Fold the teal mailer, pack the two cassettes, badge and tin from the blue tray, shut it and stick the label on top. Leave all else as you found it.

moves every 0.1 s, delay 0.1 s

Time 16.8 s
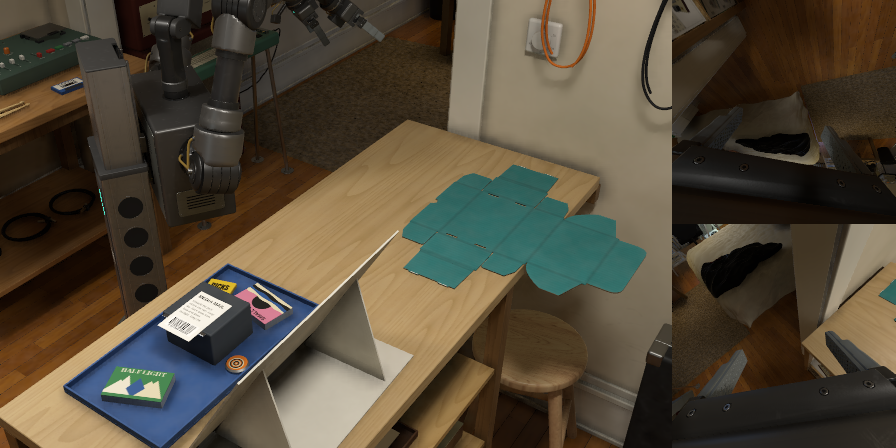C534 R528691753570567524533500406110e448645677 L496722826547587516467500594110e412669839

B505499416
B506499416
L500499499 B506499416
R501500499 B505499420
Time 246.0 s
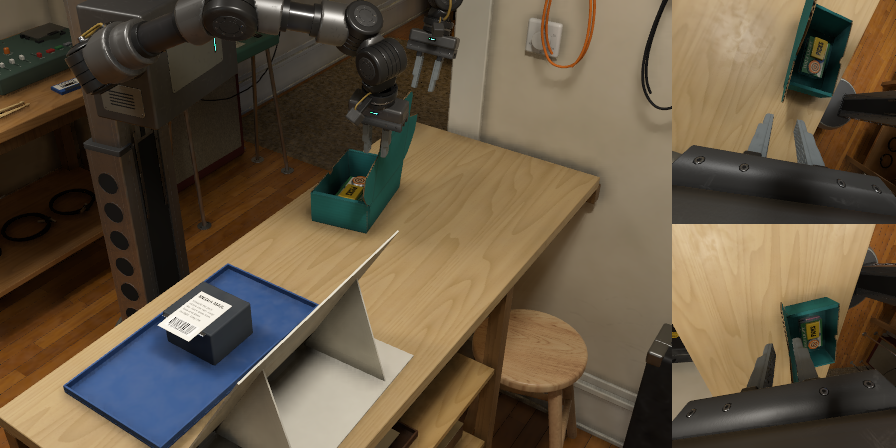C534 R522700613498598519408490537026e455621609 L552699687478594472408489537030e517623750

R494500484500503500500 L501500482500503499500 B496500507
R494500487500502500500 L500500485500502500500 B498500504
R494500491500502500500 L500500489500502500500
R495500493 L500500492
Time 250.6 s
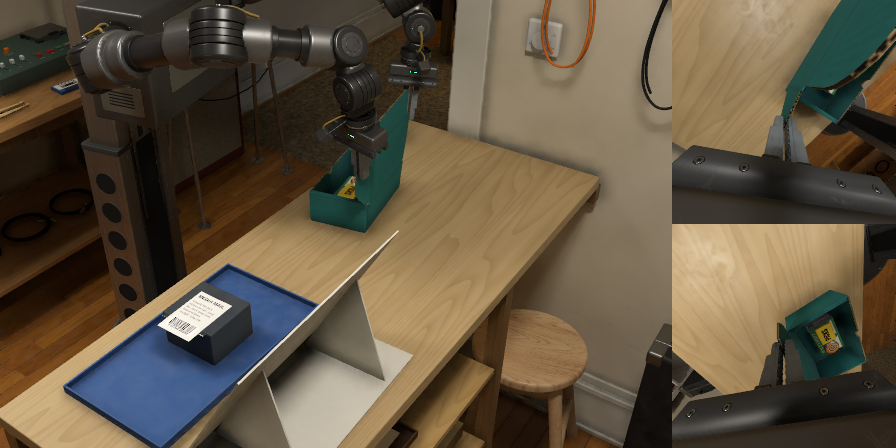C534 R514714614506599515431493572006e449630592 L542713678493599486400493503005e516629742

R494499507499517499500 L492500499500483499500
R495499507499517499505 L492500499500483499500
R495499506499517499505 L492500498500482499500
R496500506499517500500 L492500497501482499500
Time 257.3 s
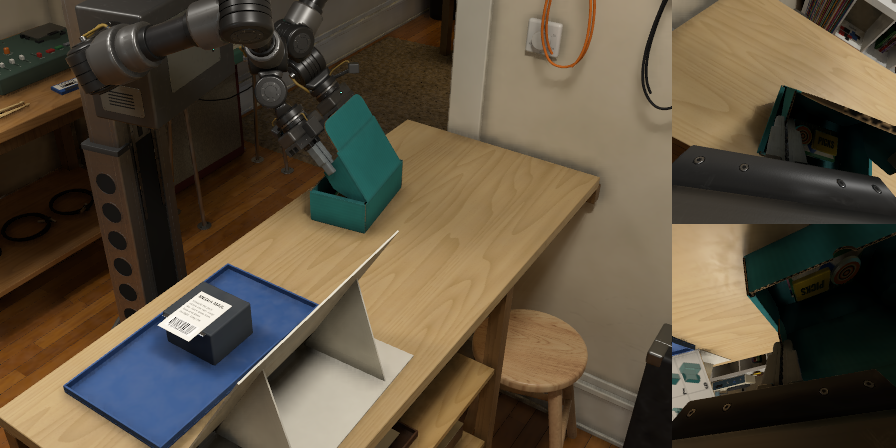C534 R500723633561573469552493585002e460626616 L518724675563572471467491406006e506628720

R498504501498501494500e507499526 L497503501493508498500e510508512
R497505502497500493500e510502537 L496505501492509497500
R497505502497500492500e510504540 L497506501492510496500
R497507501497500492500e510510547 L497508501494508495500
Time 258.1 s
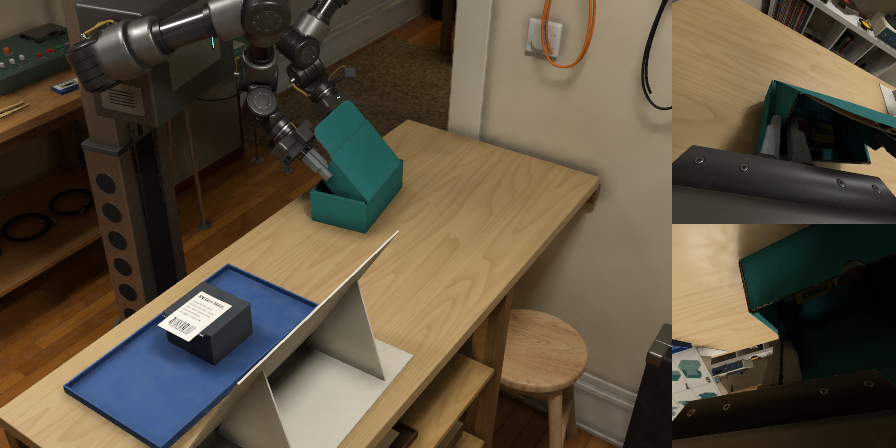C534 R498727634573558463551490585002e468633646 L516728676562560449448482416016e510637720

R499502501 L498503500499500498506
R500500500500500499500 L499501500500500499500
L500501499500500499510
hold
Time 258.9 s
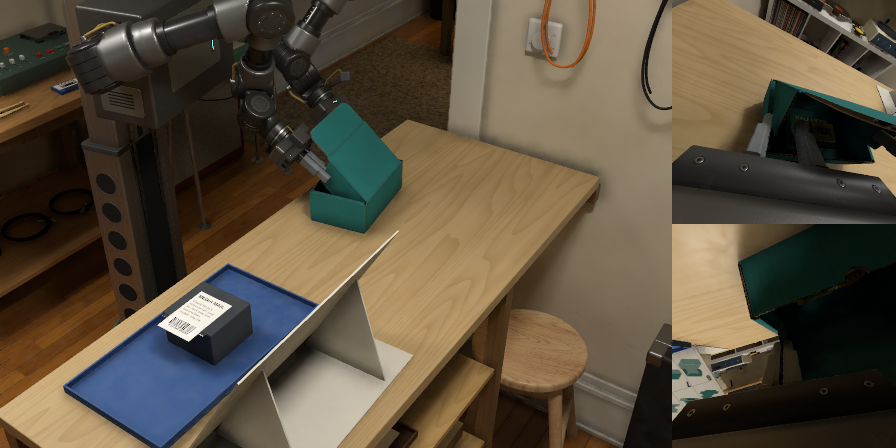C534 R497728634574556462551490586002e468635648 L516729676563557448448482417032e507638714

hold
hold
R500500500500499499507
hold
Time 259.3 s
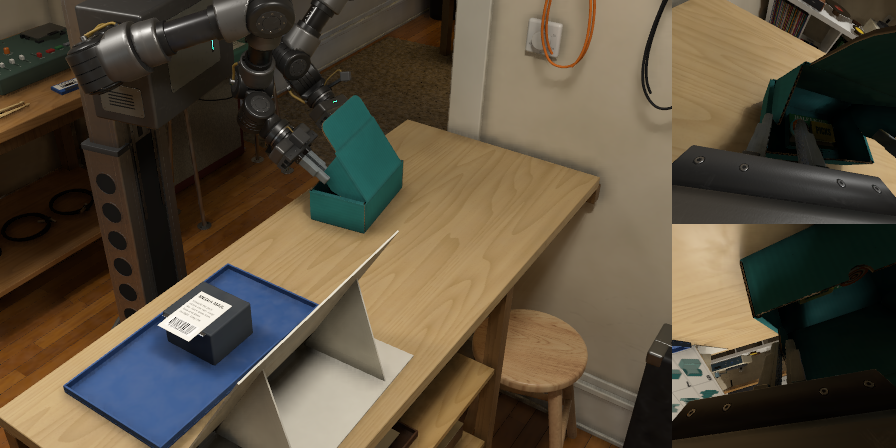C534 R497728634575555463550490586008e468635649 L516729676563557448448483416032e507638714

R500500501500500500500
hold
R500499500500500500506
hold
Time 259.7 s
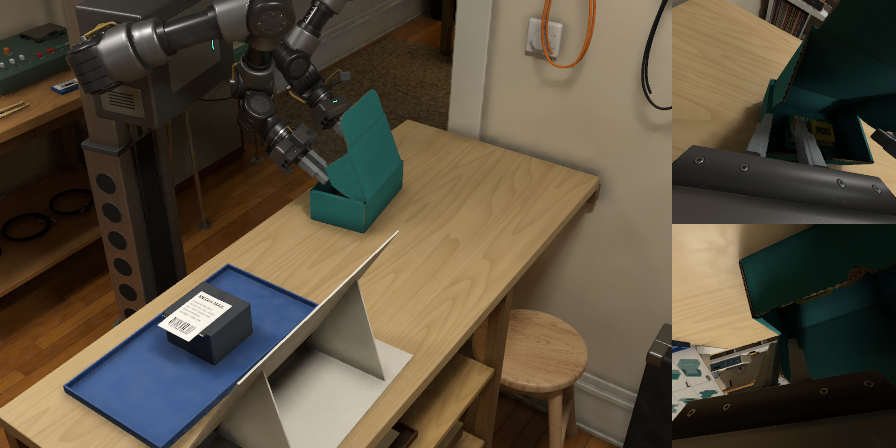C534 R498728634575555463550490586021e468635649 L516729676563557448448482416032e507638714

hold
R500500500
R500500500500500500508
hold
hold
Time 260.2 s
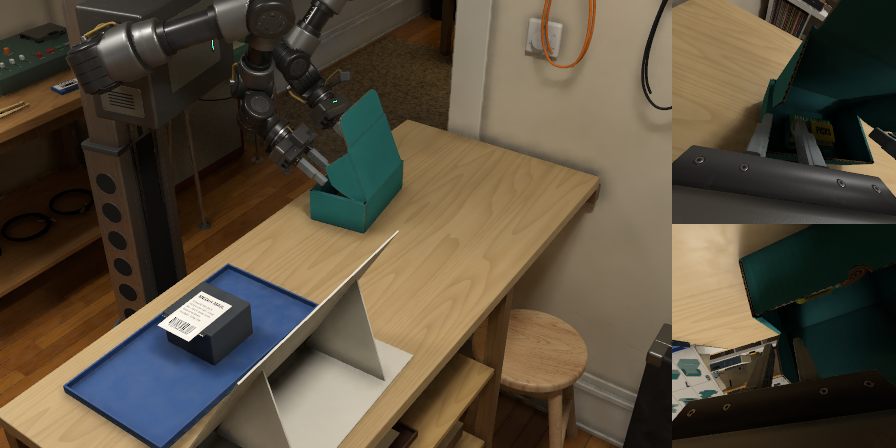C534 R498728634575555463550490586029e468635649 L516729676563557448448482416032e507638714

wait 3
R496495500503501504505 L499496504502499503505
R492490500506502508500 L497491507504498506500
R489485501509503511500 L495487509506497509500
R487482502510504512503 L493485510508497511506
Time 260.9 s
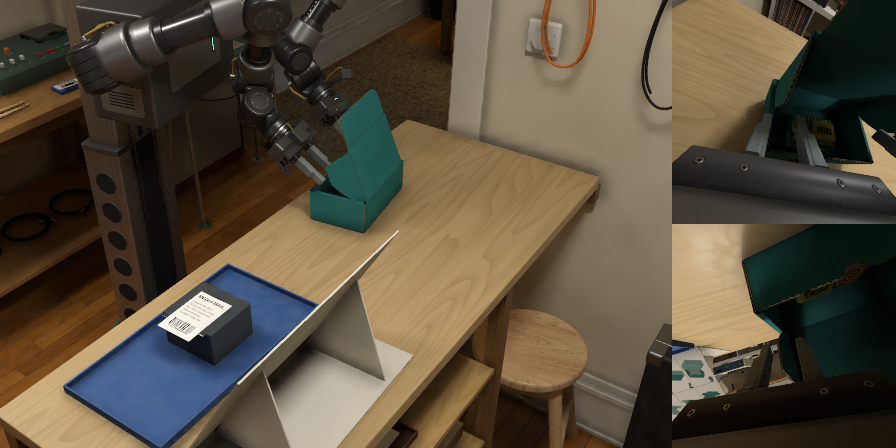C534 R496725634570562464553489584034e464626637 L515727678561562452450483415037e510633722

R488479503512506511500 L495484513508497511500
R491477503513508510500 L499484518508498512508
R494477504513511507500 L505486524508499512500e507480554
R497478505513513505503 L510486527508500512509
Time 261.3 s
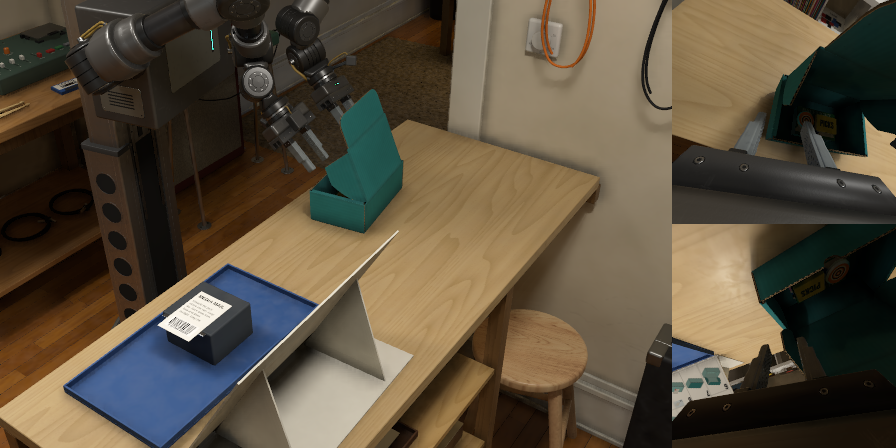C534 R491717635557576470563483576037e454613620 L514721684552576462456486411051e513624740

R499479506512514503500 L514487528508501511500
R500478505511514503500e481481488 L517488528508501511510
R500478504511515502500 L521490523508501512500
R500478504511515502500 L525490518508501512509
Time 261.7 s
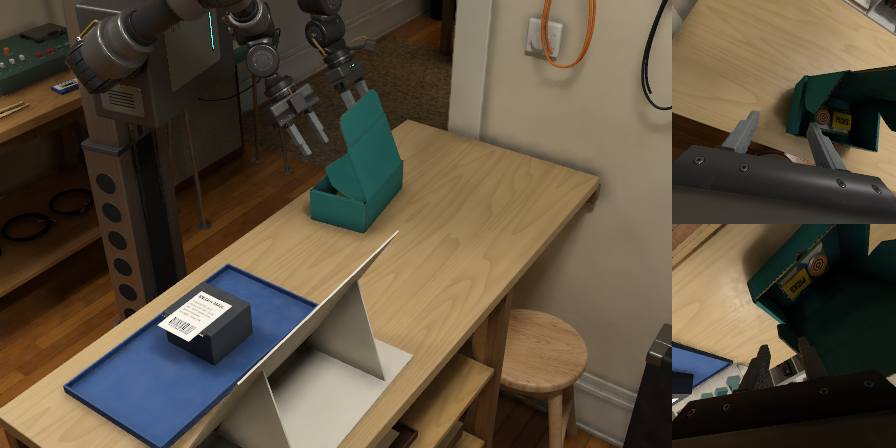C534 R491708637549583473577474559040e447605615 L521716695540587472457491410070e515621762

R500478503511515502500 L529493511508501512500
R501478503511515502504 L531496504508501511508
R502479503511515502500 L533500497508501510500
R504479503511515502506 L533501492507501508506
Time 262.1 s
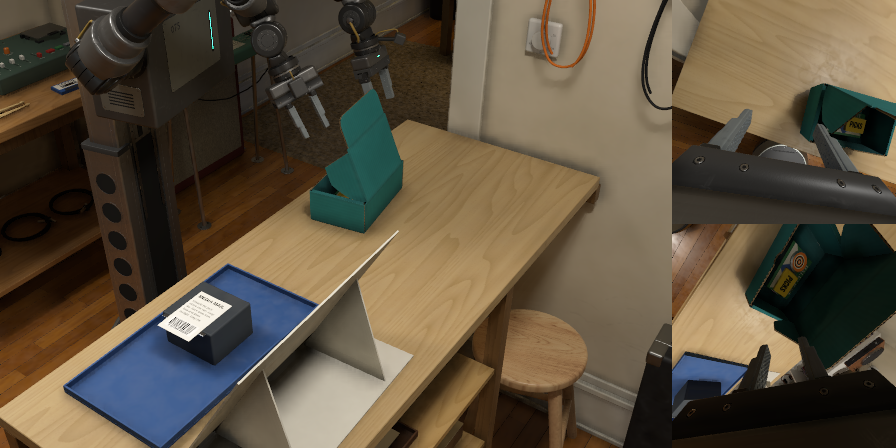C534 R491699639542588477587468537040e440601611 L533714698525595482457494410087e515622765

R505479503511515503500 L531502490506500507500
R508479504510516503500e491493497 L529501489506500506504
R511481505509516503500 L525501490505500506500
R515482506509516503505 L520500492504500505503
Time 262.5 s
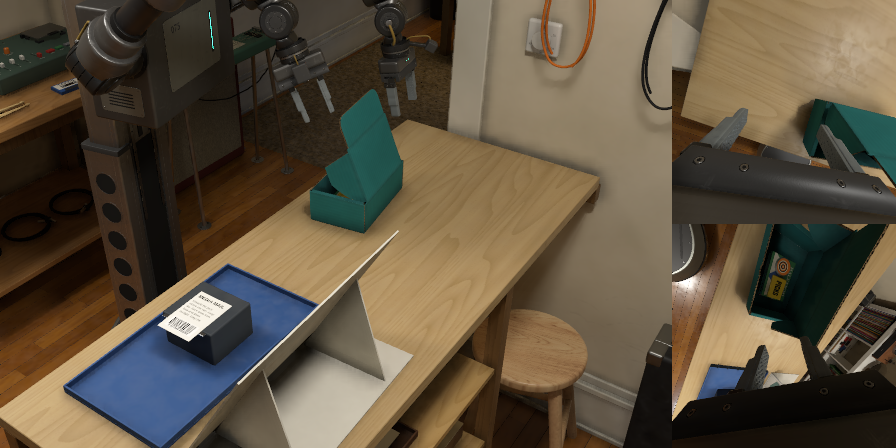C534 R494690640534592482594467511046e437598609 L545714693515599491456498410097e516625753

R520483506508516503500 L516501495503500503500
R523483506508516504504 L512501496502500502500
R525484506508516504500 L507501498501500501500
R527485506508517504503 L503500499
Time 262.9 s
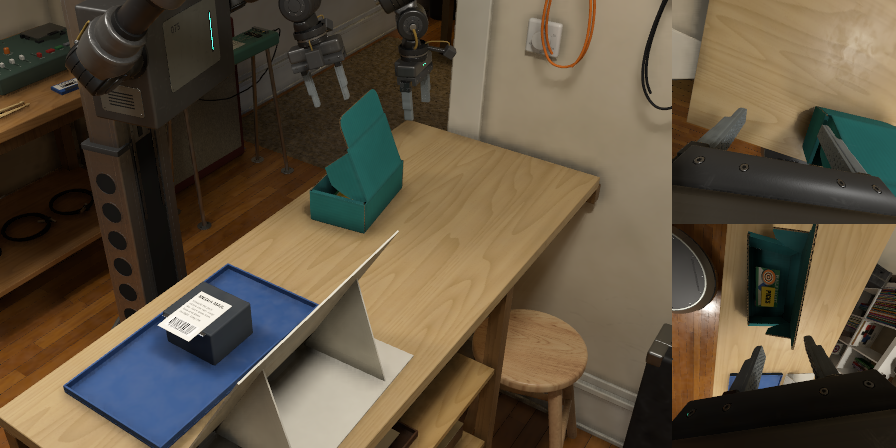C534 R502683642526596486595472486055e440599613 L551715691510599495456500410100e516626746

R531490503507516504500
R535497502506514503500
R536505500504511502500
R533511498503508502500
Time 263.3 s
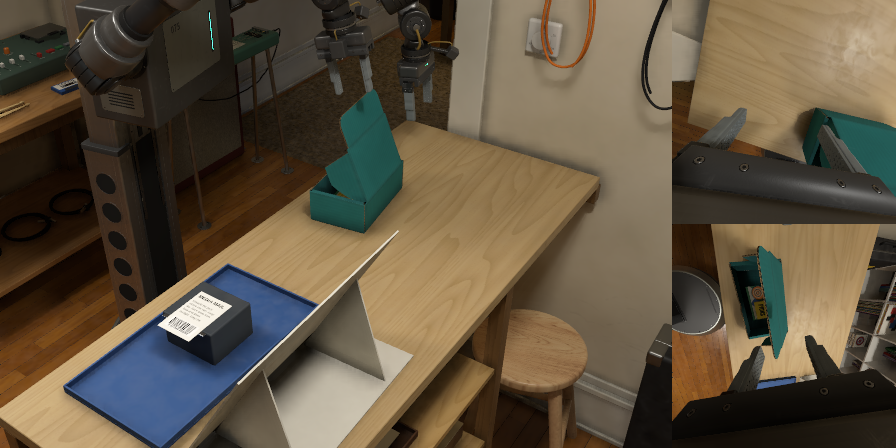C534 R515680643519598491591479464058e448605621 L551715691510599495456500410100e516627746

R522516498501505501500e515515514
R511519500501503500505
R502518501
R497515501
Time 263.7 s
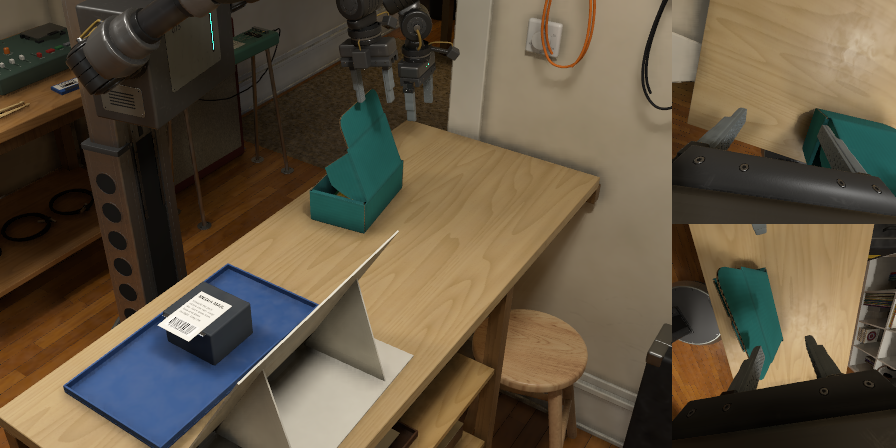C534 R523687642516598492588482457058e454610624 L551715691510599495456500410100e516626746

hold
R498503500
hold
hold
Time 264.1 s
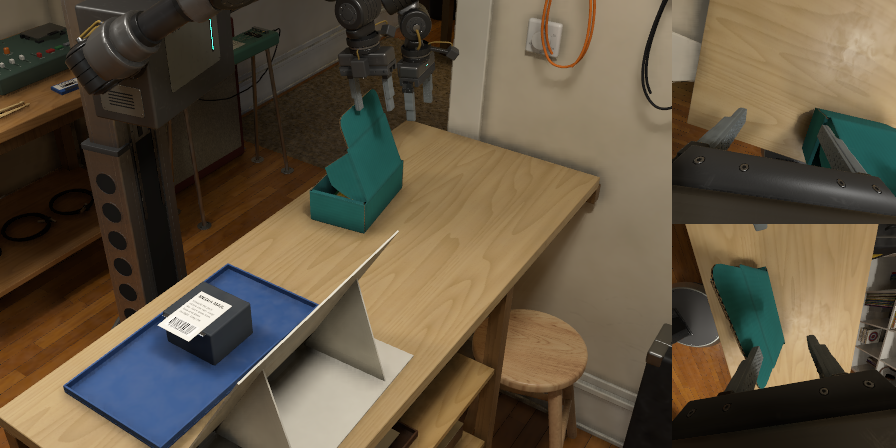C534 R522690642517598492588481457063e454611622 L551715691510599495456500410100e516626746

hold
R500500500500500500503
hold
R500500500500500500495
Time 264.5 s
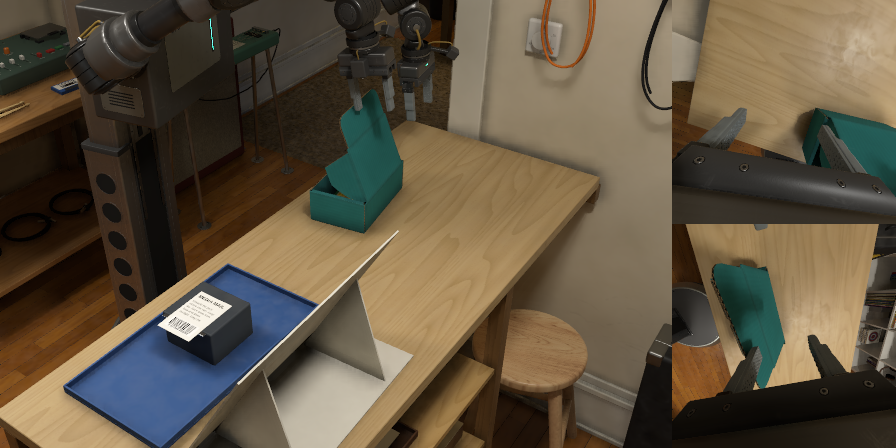C534 R522690642517598492588481457066e454611622 L551715691510599495456500410100e516626746

hold
hold
R496501501499500499500
R492502502499500498505
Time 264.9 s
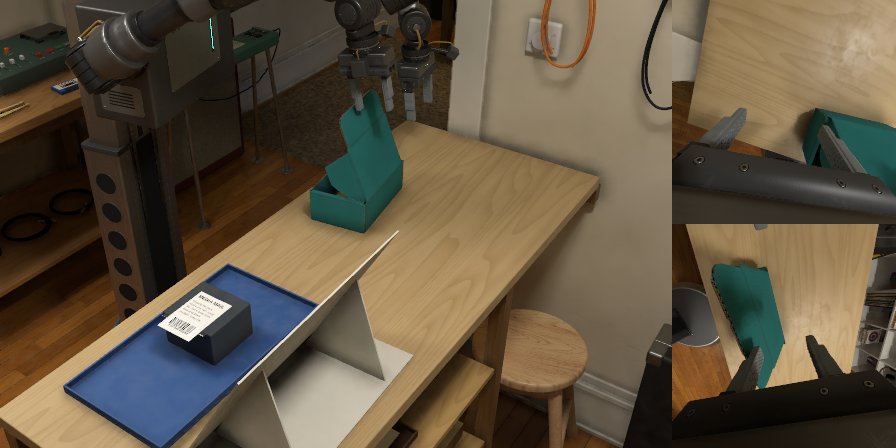C534 R522690643517598492588481457060e453611622 L551715691510599495456500410100e516626746

R489504503
R487505505500501500511 L499500499
R487507506500501502500 L499503492
R487509506500500502505 L498506484e498503483
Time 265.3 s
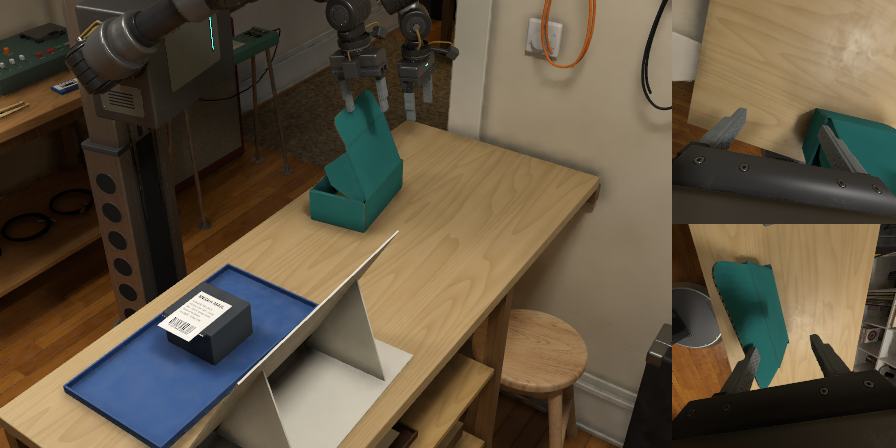C534 R517692644518598491588480456071e452610619 L551715690510599495456500410100e516627745

R488511506501499502500 L498510476
R488512506501500502509 L498512471
R487514506501500502500 L497513468500500499500
R487515506501500502508 L496513469
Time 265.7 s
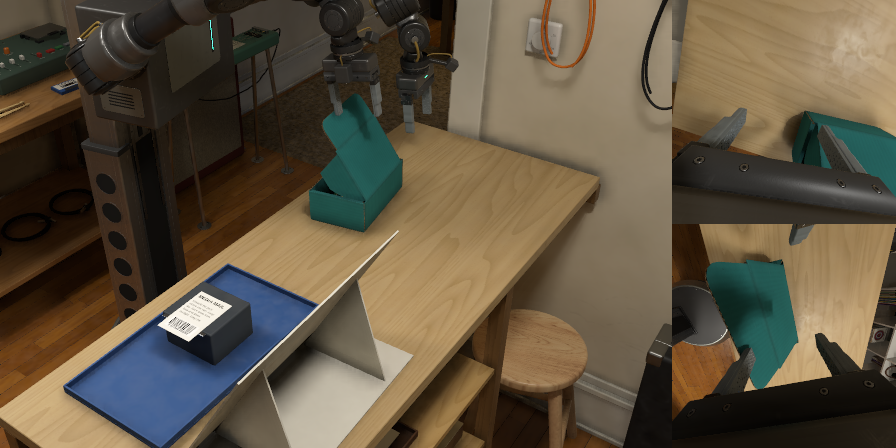C534 R512696647515599492588483457085e453612618 L550719679510599495456500410100e514631734

R487515506501500502500e502504496 L494513470
R487517506501500502508 L494512470
R488518505501500502500 L493513469
R489520505501500503500 L492514469500501500500
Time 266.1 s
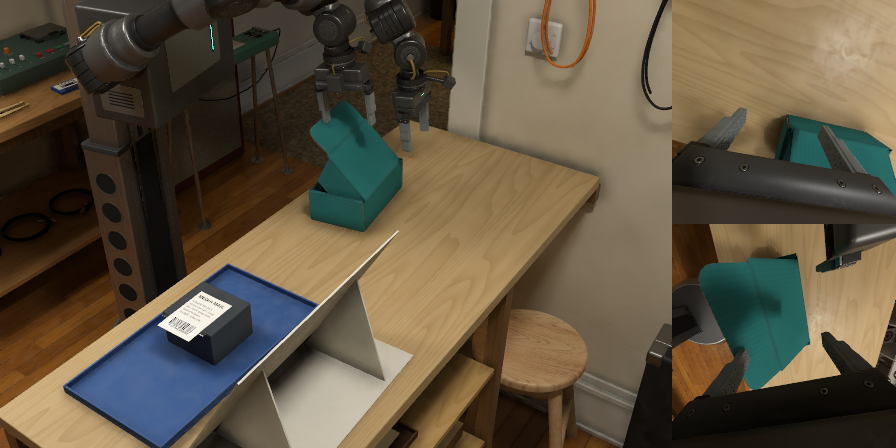C534 R507703649512599494589486456100e454615616 L547725667510599495456500410100e511636723

R489521505 L490514470
R488522506501500502500 L488514471500500501500
R489521506 L487514473
R489522505501500502500 L487515475500500501500
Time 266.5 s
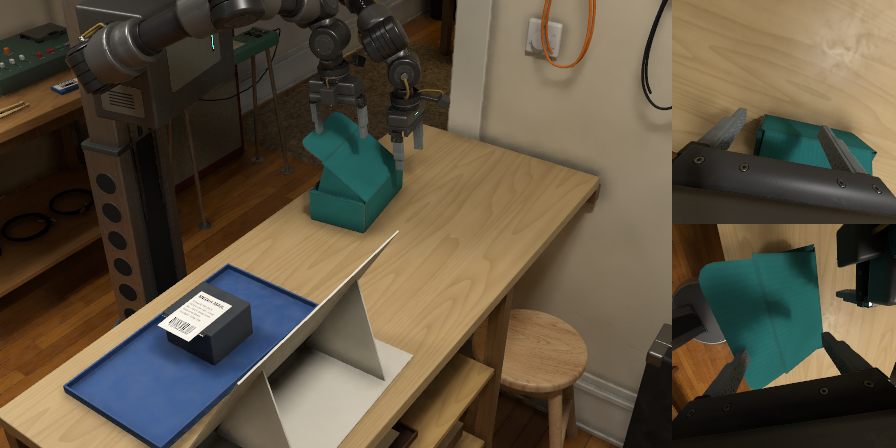C534 R503712652510599495589489456100e456620614 L542731655509599496456500410100e506643711

R491522504 L488519481500500501500
R492522503e506511500 L490524487501500502500
R494521503 L493524494
R495519502 L495521498
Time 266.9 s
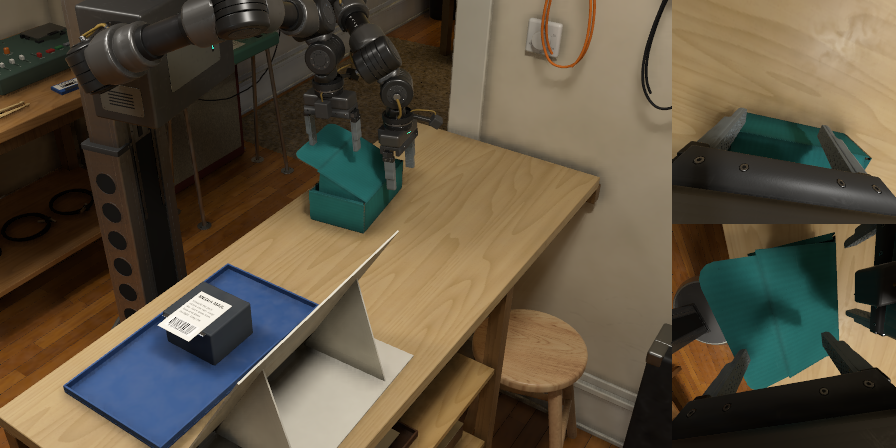C534 R500720653508600496589491456101e458624613 L538739649507600497456500410100e503650704

R496519501 L496517500500500500500
R496519501499499499500 L497514501
R498513500 L499508500
hold
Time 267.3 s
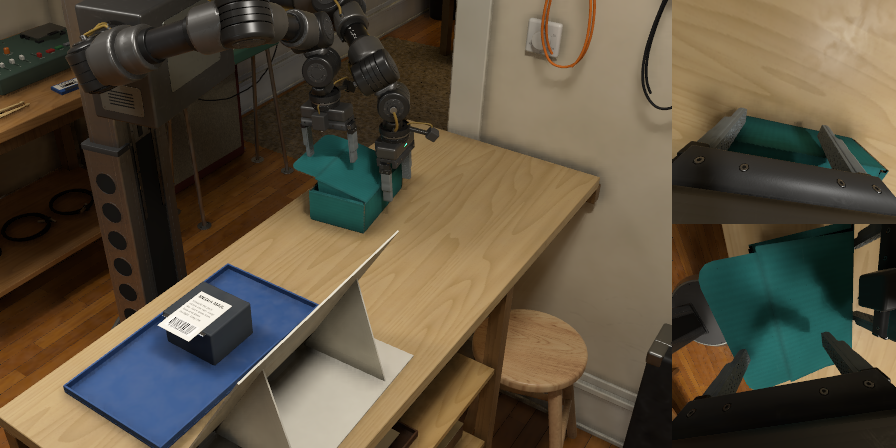C534 R498727654509599495589490457101e460629613 L536745649507600497456500410100e503654704

hold
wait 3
L500499500
hold
hold
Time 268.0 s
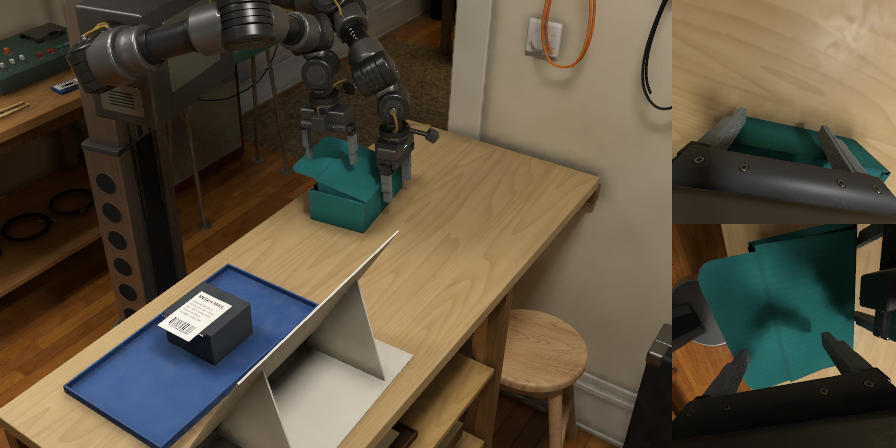C534 R498727654509599495589490457101e460629613 L536745649507600497456500410100e503654704

hold
R499506500500500501500 L499500501
R498512500501500501500 L497500502
R498516500 L495500503e504501506
R499516500 L495500503
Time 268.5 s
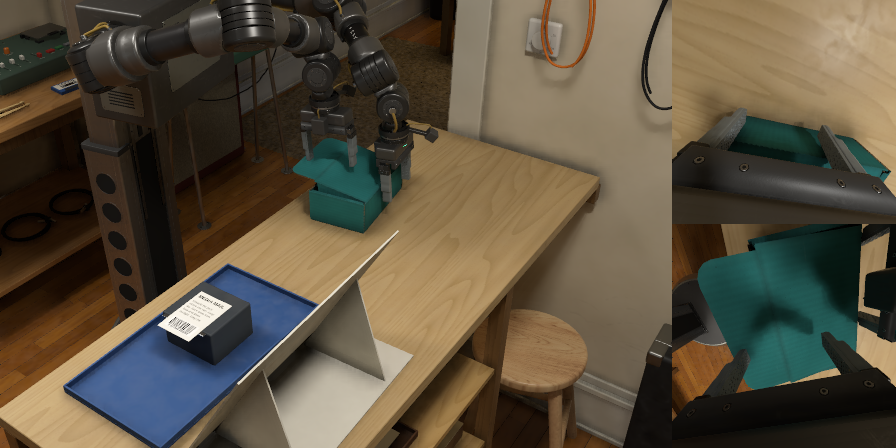C534 R498730654508600496590491456101e461632613 L536745650507600497456500410100e504653705

R500515500499500498500e504507504
R501512500498500497500 L498500500
R501508500498500496500
R501505499498500495500
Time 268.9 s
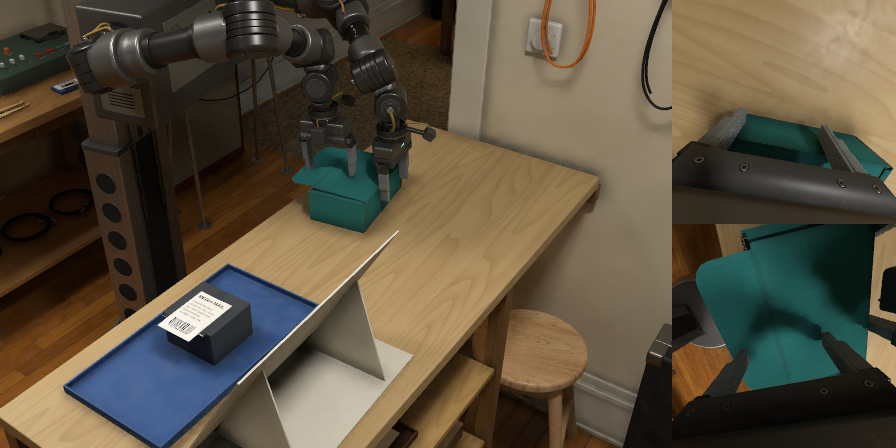C534 R498736654510599495589489456101e463634614 L535745650507600497456500410100e505653706

R502504499498500495500
R504504499497500494500
R504504498497500494500
R505503498497500493500
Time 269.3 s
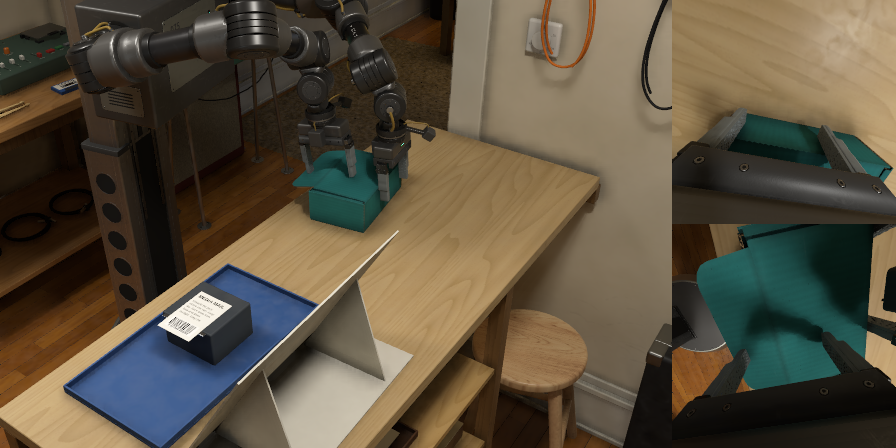C534 R498736654516598492588482457101e463634615 L535745650507600497456500410100e505653706

R506504498497500493500
R506504497497500493500
R506503497497501493500
R506502497497501494500
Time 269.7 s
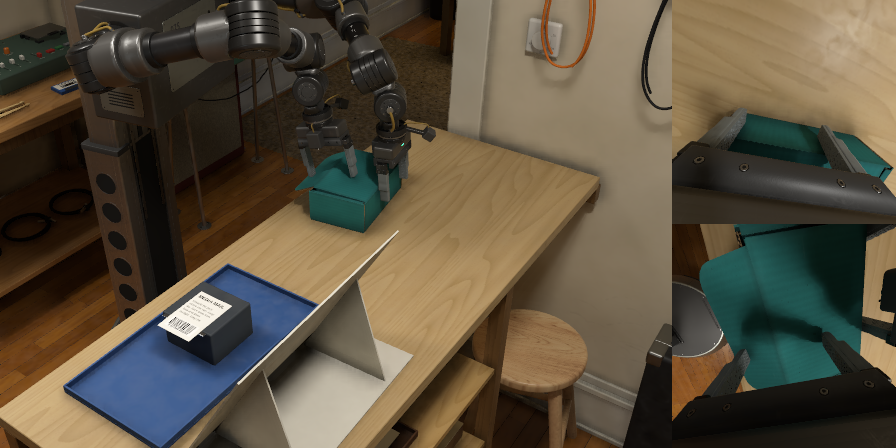C534 R499737653523597489587474458101e464635616 L535745650507600497456500410100e505653706

R505501498498500495500
hold
hold
R505501498
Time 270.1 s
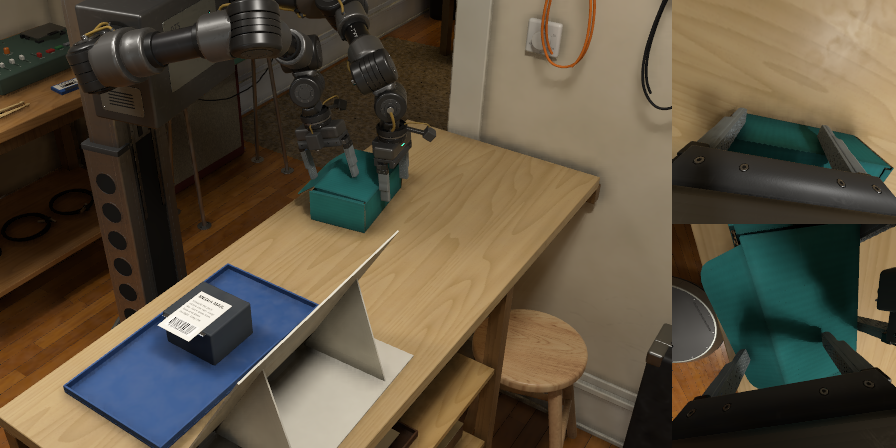C534 R500738653527595487586470458101e464635617 L535745650507600497456500410100e505653706

R506501497499501497500
R507501496498501496500
R507500496498500496500 L498501500500501501500
R507498497498500496500
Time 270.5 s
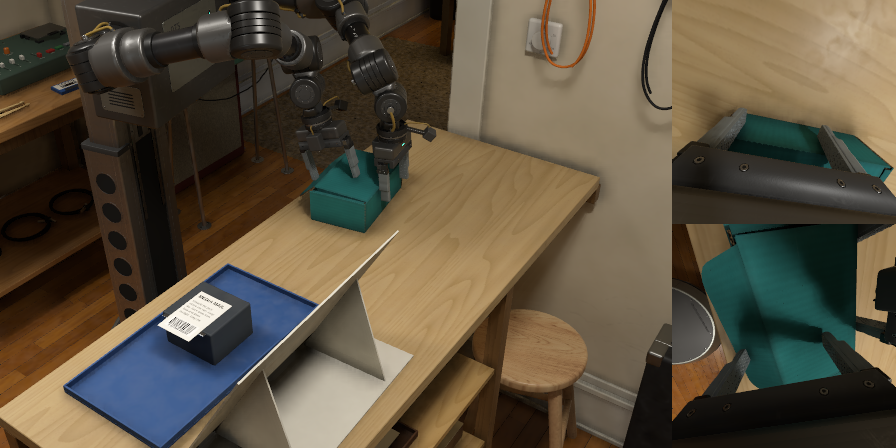C534 R501738652528595486585468458101e464635617 L535745650507600497457500410100e505654705

R507496497499500496500
R507496497
R507495496
R507494496
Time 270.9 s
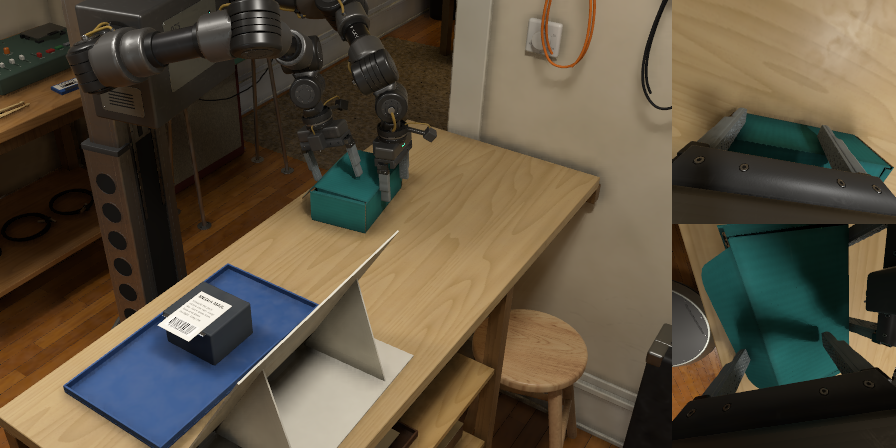C534 R503737652530594485585466459101e464635617 L535745650507600497457500410100e505654705

R507494497500501499500
R506494497500501500500
R506494498500501501500
hold
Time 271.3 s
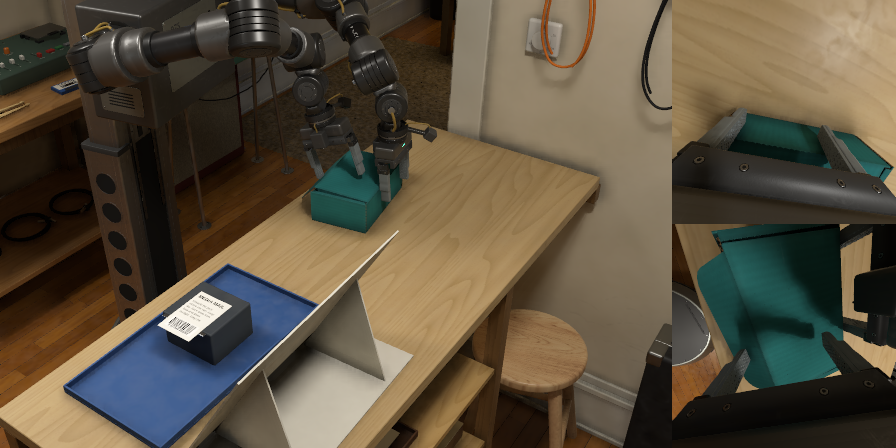C534 R504735651529595486585468459101e463634616 L535745650507600497457500410100e505654706

hold
hold
R503499499
hold
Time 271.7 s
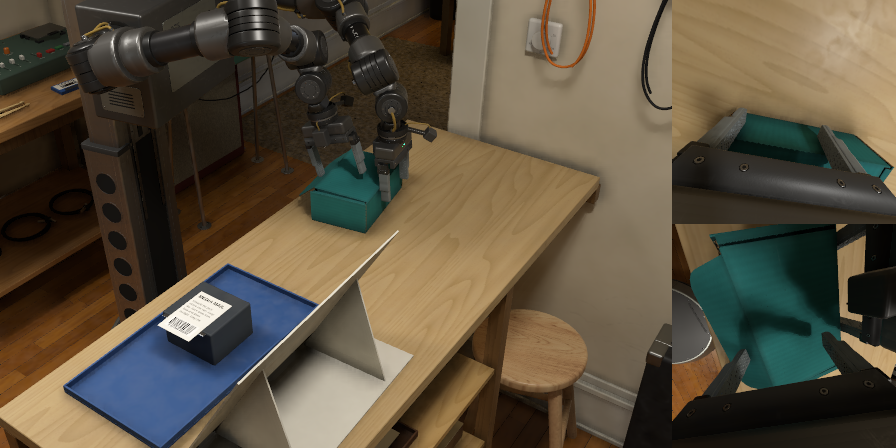C534 R504735651528595486585469458101e463633616 L535745650507600497457500410100e505654705

hold
R500499500
R497498502
R494497503500500499500
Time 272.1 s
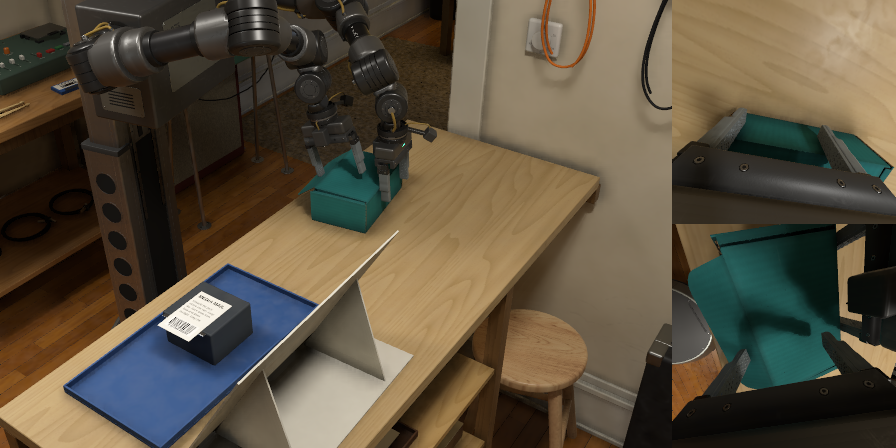C534 R504734651528595486585469458101e463633616 L535745650506600497457500410100e505654706

R492496504500500501500 L499499500499501500500
R491493504501500503500 L500497498495501503500
R492489503502500505500e495489497 L500496496491500506500
R495484503503500507500 L500495496489500507500
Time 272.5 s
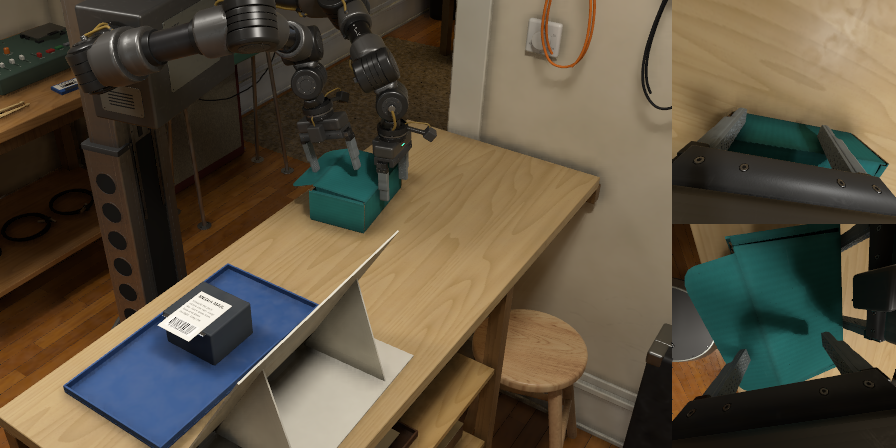C534 R500731653525596488586472458100e462631616 L535744649502600491456493410100e507653709

R498480502503500507500 L499496497489500507500
R499477501503500507500 L497497499493501505500
R500476499503500507500 L496499500
R502474498503500506500
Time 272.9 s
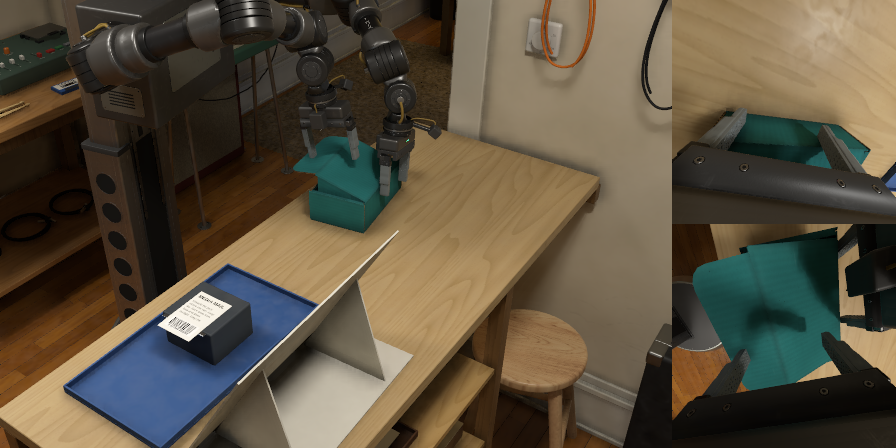C534 R500723653515599492589483457101e459625614 L534743649495598481456481412100e512654716

R503473498503500505500
R504471498
R503472498501500503500e491481502 L500500501
R501471499
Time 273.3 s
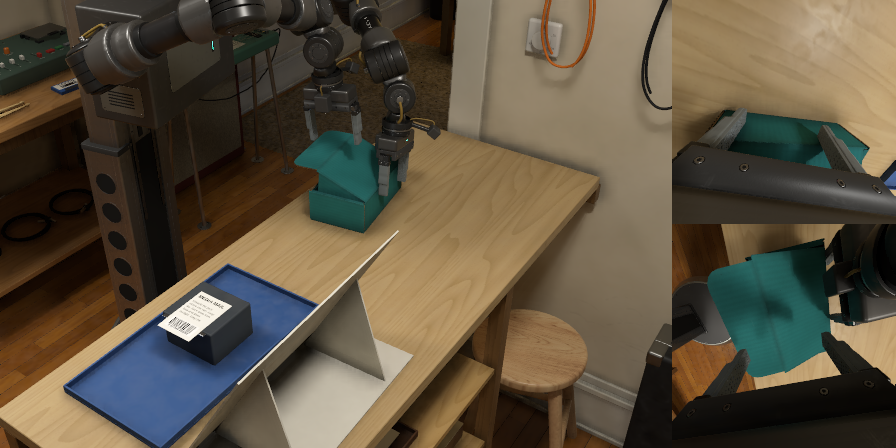C534 R501711652510599495589489456101e455619613 L533743649495598481456481412100e512654716

R499472500501500502500
R496477501
R495483502500500501500
R496491502
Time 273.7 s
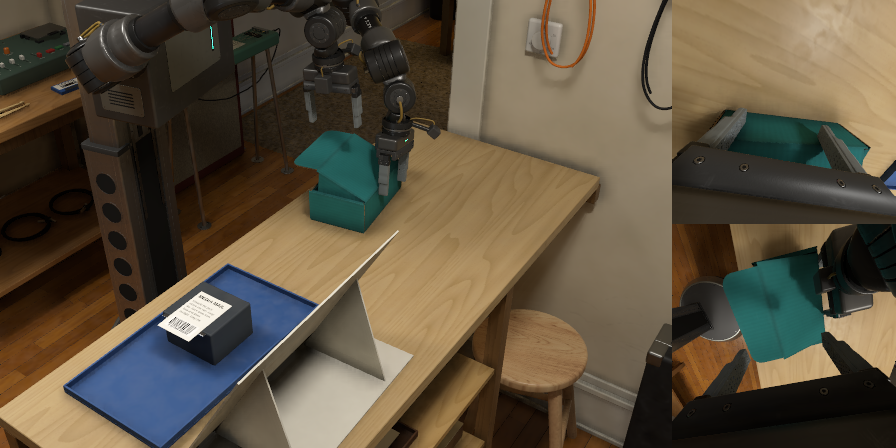C534 R500702652508600496589491456101e452613614 L533743649495598481456481412100e512654716

hold
hold
hold
hold
R497507501
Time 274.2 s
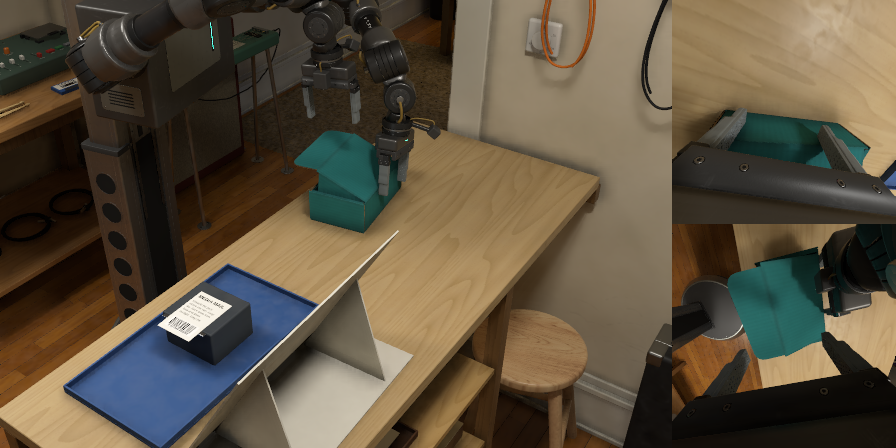C534 R500701653508600496590491456101e452612614 L533743649495598481456481412100e512654716

R493515503
R490522505500500499500
R489526505
R488528505500500499500
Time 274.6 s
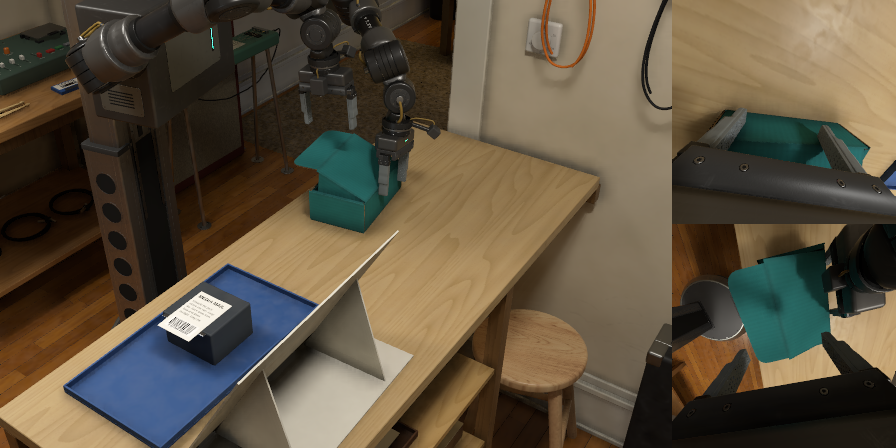C534 R497707654508600496589491456101e454617613 L533743649495598481456481412100e512654716

R488529505
R492527504e508514502
R495525502
R498521500
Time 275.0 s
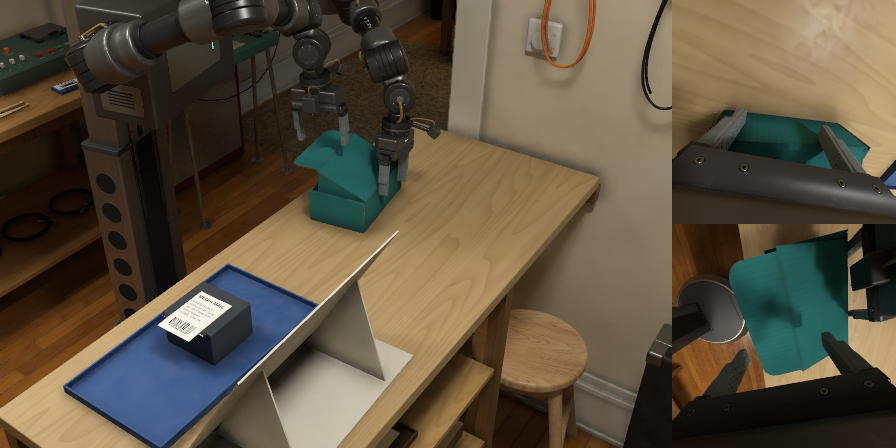C534 R493719656509599495589490456101e458623613 L533743649495598481456481412100e512654716

R499517500500500500500
R500510500
R500504500
hold
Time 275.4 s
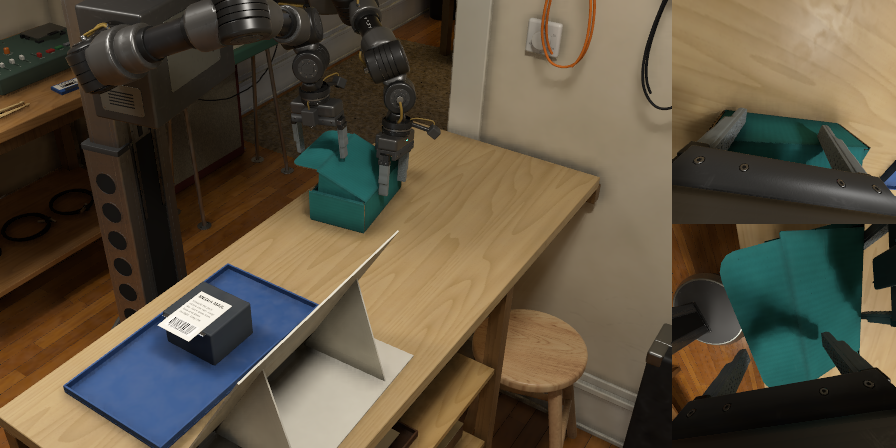C534 R493725656509599495589490456101e459626613 L533743649495598481456481412100e512654716

hold
R504499499
R507499497
R506502497499500498500
